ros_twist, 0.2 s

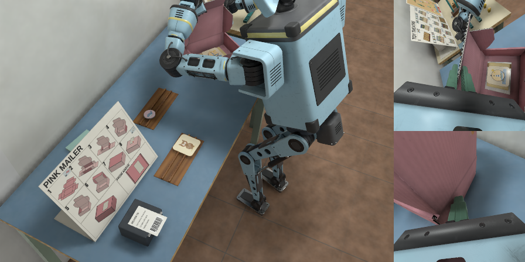R 551 -133 864, -17 90 -40, 98 18 0, 0. L 554 -34 1082, 28 -71 -65, -75 27 -60, 10. Base. Camera -465 1170 2041, 42 -48 -77, -75 -66 0

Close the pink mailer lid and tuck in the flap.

right_twist: {linear: {x: 0.000, y: 0.000, z: 0.000}, angular: {x: 0.00, y: 0.00, z: 0.00}}
right_gripper: {position: 0.000}
left_twist: {linear: {x: -0.021, y: 0.010, z: -0.017}, angular: {x: -0.15, y: -0.47, z: 0.02}}
left_gripper: {position: 0.007}
cmd_vel: {linear: {x: 0.000, y: 0.000}, angular: {z: 0.00}}
